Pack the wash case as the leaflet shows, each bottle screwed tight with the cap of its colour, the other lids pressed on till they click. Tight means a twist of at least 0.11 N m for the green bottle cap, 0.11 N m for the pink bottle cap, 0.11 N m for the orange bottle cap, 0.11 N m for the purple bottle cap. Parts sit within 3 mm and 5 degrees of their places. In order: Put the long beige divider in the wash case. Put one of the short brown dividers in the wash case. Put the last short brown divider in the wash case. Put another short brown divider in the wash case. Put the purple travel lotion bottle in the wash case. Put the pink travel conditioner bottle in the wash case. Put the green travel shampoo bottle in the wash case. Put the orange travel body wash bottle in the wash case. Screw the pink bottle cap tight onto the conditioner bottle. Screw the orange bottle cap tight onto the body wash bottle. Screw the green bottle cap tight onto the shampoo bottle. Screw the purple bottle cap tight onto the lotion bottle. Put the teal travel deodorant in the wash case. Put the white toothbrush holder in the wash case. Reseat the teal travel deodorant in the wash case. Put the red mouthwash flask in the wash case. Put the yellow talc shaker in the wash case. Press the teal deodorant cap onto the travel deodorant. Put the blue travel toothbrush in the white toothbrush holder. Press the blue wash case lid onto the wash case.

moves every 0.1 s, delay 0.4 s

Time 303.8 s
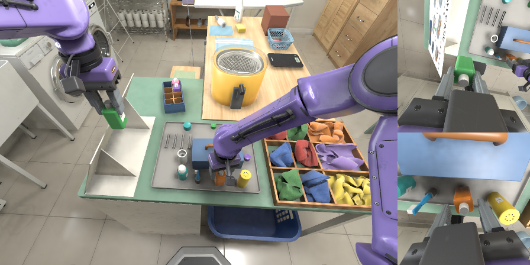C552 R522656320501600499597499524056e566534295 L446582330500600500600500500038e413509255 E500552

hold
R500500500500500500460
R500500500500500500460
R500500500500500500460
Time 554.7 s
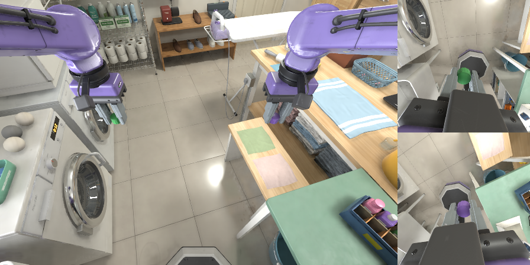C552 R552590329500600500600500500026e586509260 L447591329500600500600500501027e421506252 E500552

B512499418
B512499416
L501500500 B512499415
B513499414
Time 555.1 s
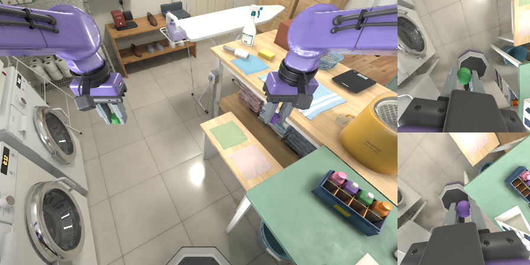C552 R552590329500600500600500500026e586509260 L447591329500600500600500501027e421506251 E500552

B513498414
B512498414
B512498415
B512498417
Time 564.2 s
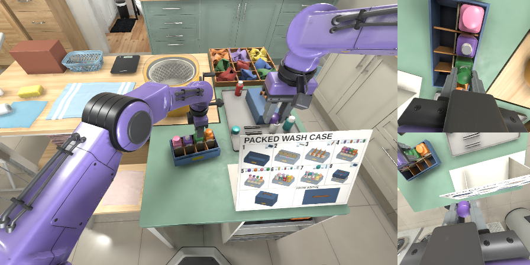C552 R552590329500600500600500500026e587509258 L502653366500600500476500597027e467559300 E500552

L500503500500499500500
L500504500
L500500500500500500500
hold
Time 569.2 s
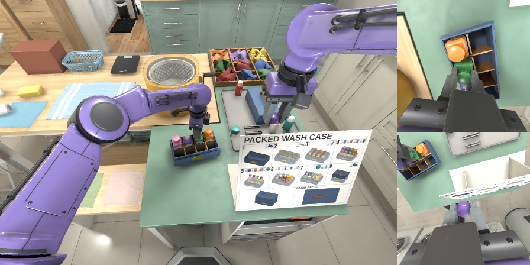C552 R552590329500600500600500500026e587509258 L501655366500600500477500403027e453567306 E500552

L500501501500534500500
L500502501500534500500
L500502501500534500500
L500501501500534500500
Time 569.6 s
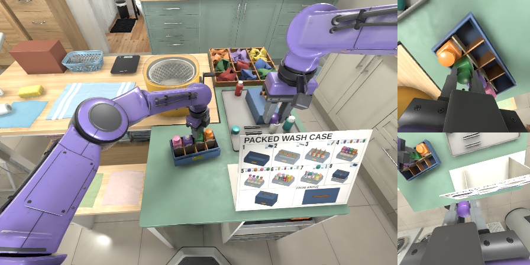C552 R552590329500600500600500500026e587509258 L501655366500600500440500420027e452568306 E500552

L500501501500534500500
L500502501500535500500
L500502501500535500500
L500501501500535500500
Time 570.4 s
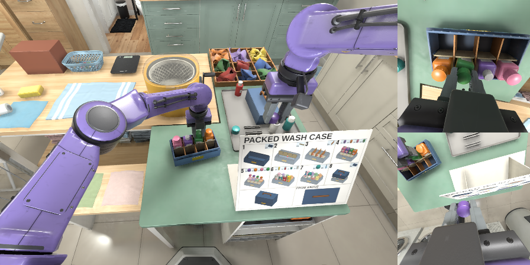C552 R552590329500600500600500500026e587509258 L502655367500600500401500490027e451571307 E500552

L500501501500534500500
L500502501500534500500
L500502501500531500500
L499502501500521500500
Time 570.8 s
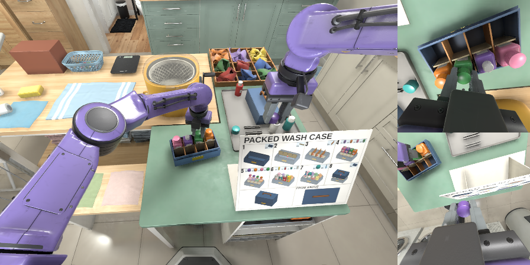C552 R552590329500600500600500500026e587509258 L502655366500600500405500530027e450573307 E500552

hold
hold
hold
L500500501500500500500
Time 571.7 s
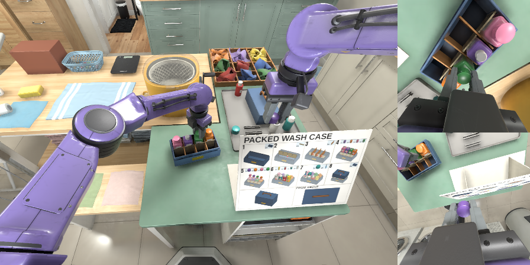C552 R552590329500600500600500500026e587509258 L502655366500600499431500572027e449574307 E500552

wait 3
L500500500500500500514
L500500500500500500506
hold
hold
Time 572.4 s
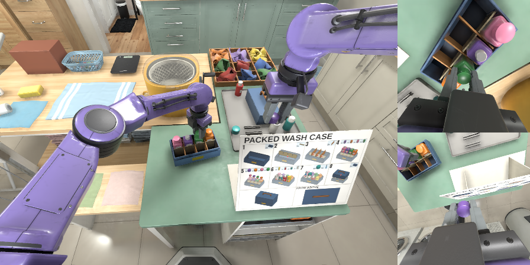C552 R552590329500600500600500500026e587509258 L502655366500600499431501572027e449574306 E500552

hold
hold
L499500500
L498501499
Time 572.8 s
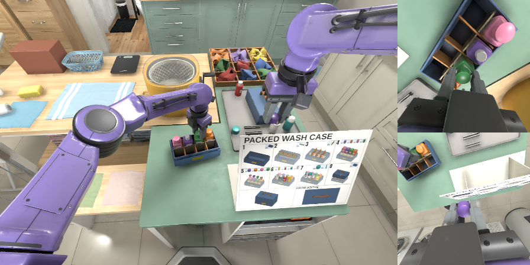C552 R552590329500600500600500500026e587509258 L502655366500600499431501572033e450574306 E500552

L497501498501491500500
L497501498501469500500
L499500499501448500500
L499499500500436500500
L500500500500432500500
L500499500500431500500e507493500
L500500500500430500500
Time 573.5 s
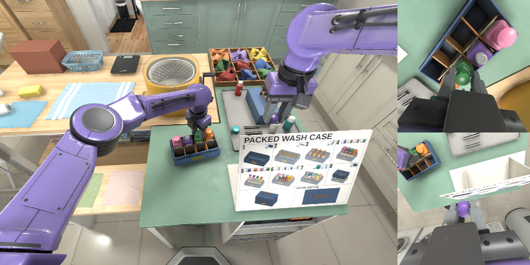C552 R552590329500600500600500500026e587509258 L502656366500600500423500564033e448573307 E500552

L501499500500430500500
L500500500500430500500
L500499500500430500500
L500500499500430500500
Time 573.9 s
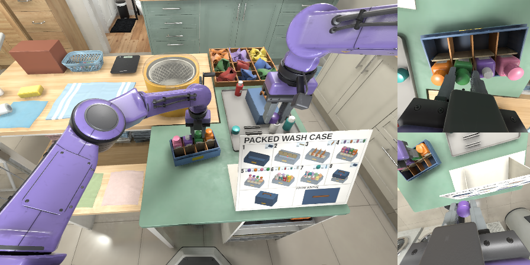C552 R552590329500600500600500500026e587509258 L501656366500600500400500491033e450569306 E500552

L500499500500430500500e508494498
L500500500499431500500
L499499500499431500500
L499499500500431500500
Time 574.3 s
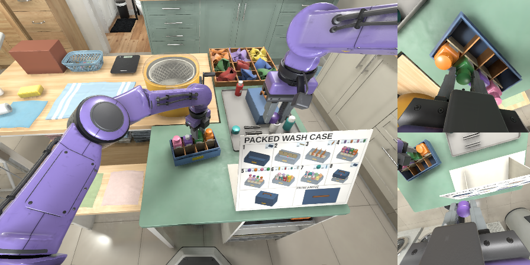C552 R552590329500600500600500500026e587509258 L501655366500600500440500420033e454566305 E500552

L500499500500430500500
L500500499500430500500
L500500500500430500500
L500500500500430500500
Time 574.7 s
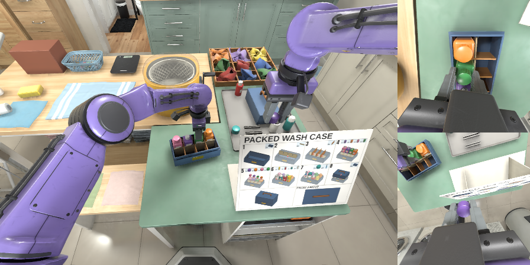C552 R552590329500600500600500500026e587509258 L501655366500600500519500402033e457564305 E500552

L500500500500430500500e506498498
L499499500500431500500e503499500
L499500500500431500500e500500500
L499500500500430500500e500500500
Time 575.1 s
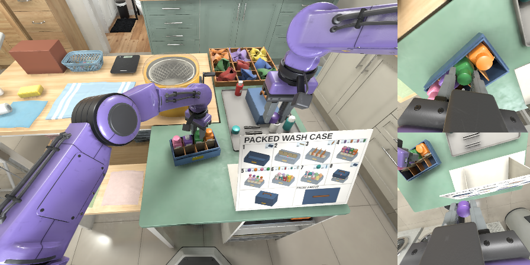C552 R552590329500600500600500500026e587509258 L501655366500600500585500448033e461561303 E500552

L500500500500430500500e500500500
L500500500500430500500e500500500
L500500500500430500500e500500500
L500500500500439500500
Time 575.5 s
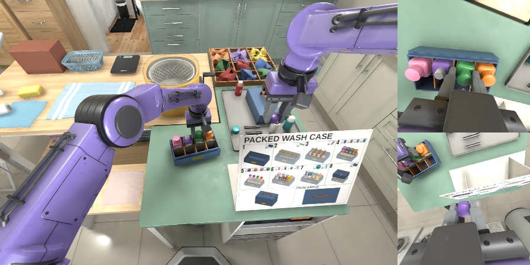C552 R552590329500600500600500500026e587509258 L501655366500600500596500528033e463561302 E500552

L500500500500460500500e500499499
Le499500500
hold
hold
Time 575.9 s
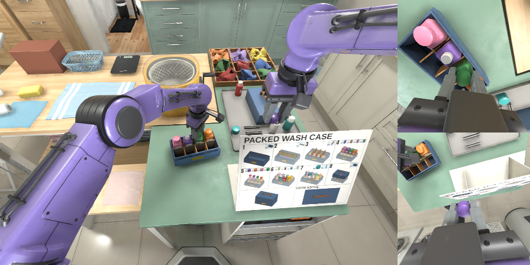C552 R552590329500600500600500500026e587509258 L501655366500600500544500590033e463561302 E500552

hold
L500499500500500500496
hold
L500499500500500500496
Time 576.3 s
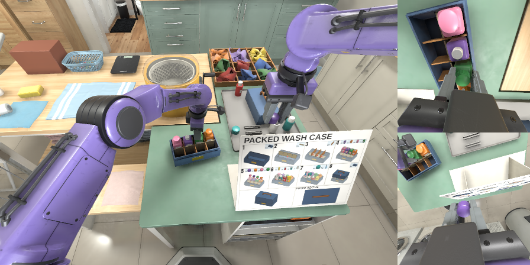C552 R552590329500600500600500500026e587509258 L501656366500600500510500600033e463561302 E500552

hold
L500500500500500500496
hold
L500500500500500500496
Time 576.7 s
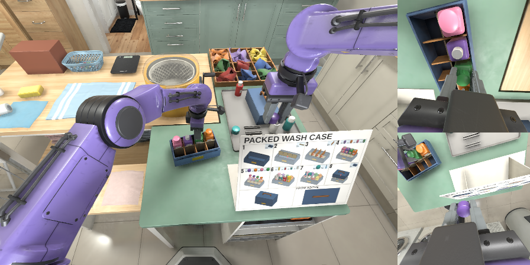C552 R552590329500600500600500500026e587509258 L501655366500600500510500600027e463561302 E500552

L500500500500500500505
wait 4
L500500500500505500500
L500501500500517500500
L500501500500528500500
L500502500500535500500
L500502500500537500500
L499501499500538500500
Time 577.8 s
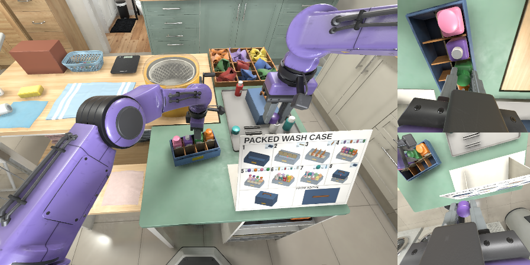C552 R552590329500600500600500500026e587509258 L501655366500600500513500599027e463561302 E500552

L499501499500538500500
L499501499499538500500
L500502500499538500500
L500502499499538500500
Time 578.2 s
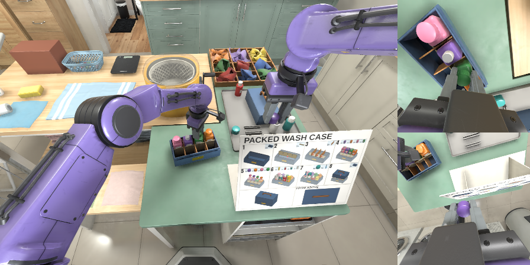C552 R552590329500600500600500500026e587509258 L501656366500600500551500586027e461562303 E500552

L500501499500538500500
L499501499500538500500
L499501499500538501500
L499501499500538501500
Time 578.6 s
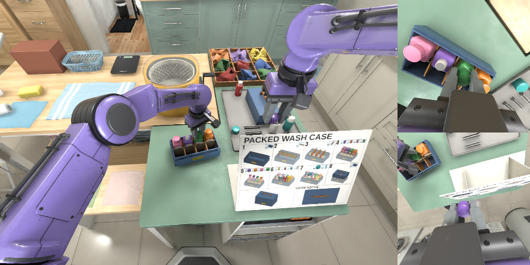C552 R552590329500600500600500500026e587509258 L501656366500600500584500555027e459562304 E500552

L500501499500538501500
L499501499499537500500
L499501500499537500500
L499501500499537500500
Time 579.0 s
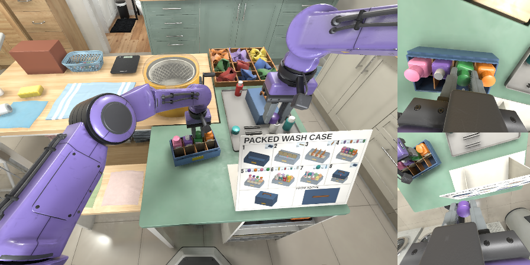C552 R552590329500600500600500500026e587509258 L501656366500600501599500512027e457563304 E500552

L500501500500538501500
L500501500500538500500
L499501500500538500500
L499501500500538500500
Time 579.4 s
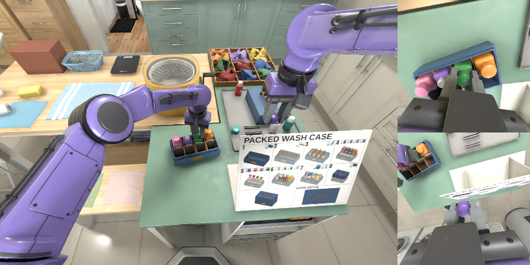C552 R552590329500600500600500500026e587509258 L501656366500600500595499468027e456565305 E500552

L499501500500538500500
L499501500500538501500
L499501500500538500500
L499501501501538500500
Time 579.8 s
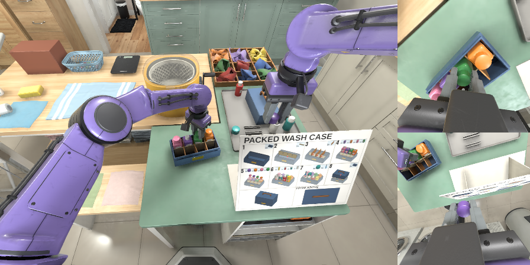C552 R552590329500600500600500500026e587509258 L501656366500600500571499430027e454566305 E500552

L499501501500537500500
L499500501501537500500
L499501501500537500500
L499501502501538500500
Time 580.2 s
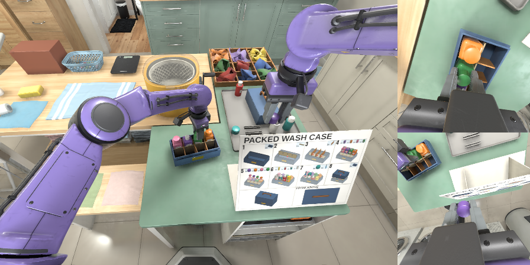C552 R552590329500600500600500500026e587509258 L501656366500600500533499406027e453567306 E500552

L499501502500538500500
L499501502501538500500
L499501502501538500500
L499501502501538500500
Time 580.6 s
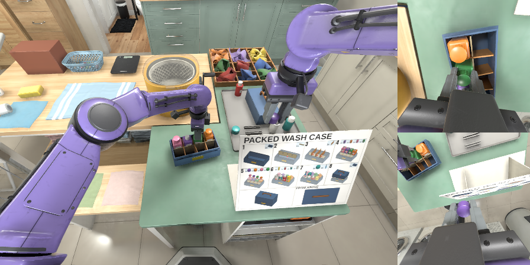C552 R552590329500600500600500500026e587509258 L501656366500600499489499401027e452568306 E500552

L499500502500538500500
L499501502500537500500
L499501502501537500500
L499501501501537500500
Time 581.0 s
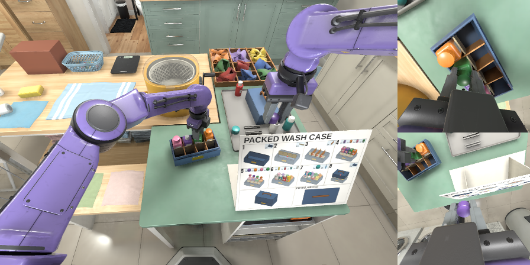C552 R552590329500600500600500500026e587509258 L501656366500600500446500416027e451570307 E500552

L500501501501538500500
L500501502500538500500
L500501502500538500500
L500501502500538500500
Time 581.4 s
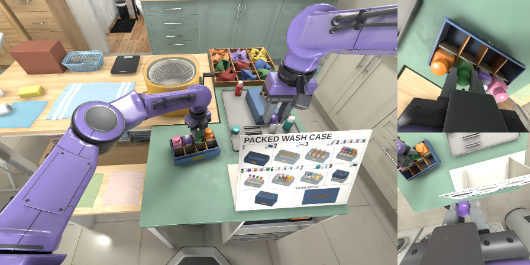C552 R552590329500600500600500500026e587509258 L501656366500600500415500448027e450571307 E500552

L500501501500535500500
L500501501500530499500
L500500501500525499500
L500501501501522499500
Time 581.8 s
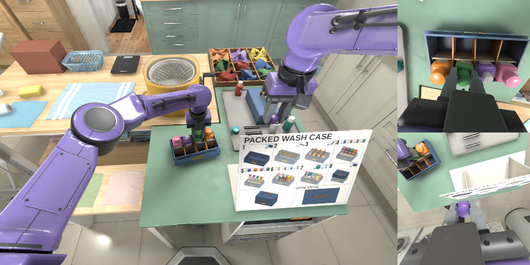C552 R552590329500600500600500500026e587509258 L501656366500600499400500491027e449573307 E500552

L500501501501520500500
L500501501500520500500
L500501501500520500500
L500501500500520500500
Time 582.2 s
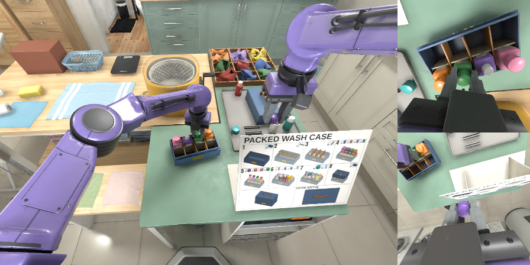C552 R552590329500600500600500500026e587509258 L501656366500600499404500526027e448574307 E500552

L500501500500520500500
L500501500500520500500
L500501500500521500500
L500501500500521500500
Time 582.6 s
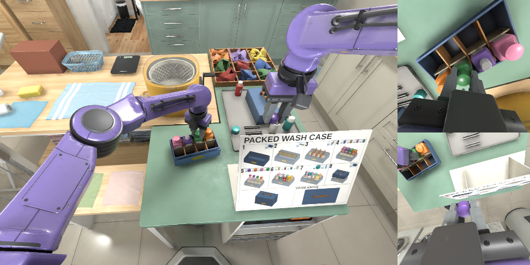C552 R552590329500600500600500500026e587509258 L501656366500600500413500549027e448575307 E500552

L500501500500518500500
hold
L501501500500505500500
hold
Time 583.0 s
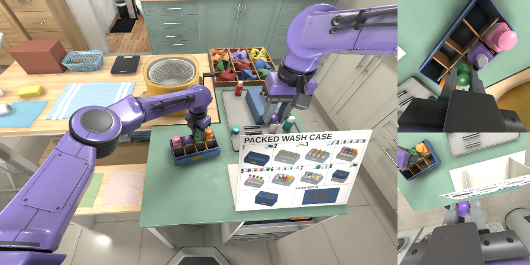C552 R552590329500600500600500500026e587509258 L501656366499600500427500569027e448575307 E500552

hold
hold
L500501500500500499514
L500501500500500499506
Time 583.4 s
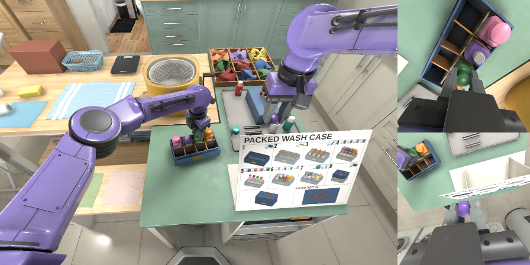C552 R552590329500600500600500500026e587509258 L501656366499600500437499577027e447575307 E500552

L500501500500500500496
hold
hold
L500500500500499500497
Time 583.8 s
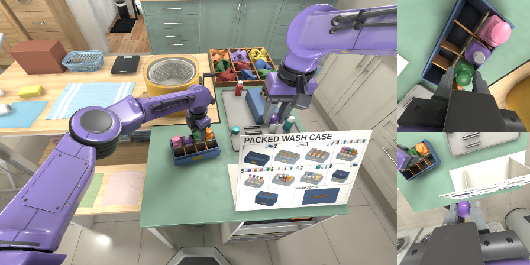C552 R552590329500600500600500500026e587509258 L501656366500600500437500578040e447575307 E500552

L500499500
L500498500
L500497501500492500500
L500498500500474500500
